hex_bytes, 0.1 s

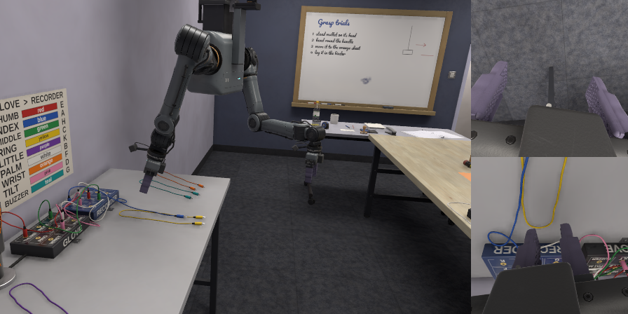R -319 519 1270, -32 95 -5, 15 0 -99, 26. L 382 561 1602, 0 100 0, -41 0 -91, 94. Base. Camera 1436, 1 29 96, 100 -5 0

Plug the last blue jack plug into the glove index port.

87D7E982D82B7898B8B86800800800800800800000800800800
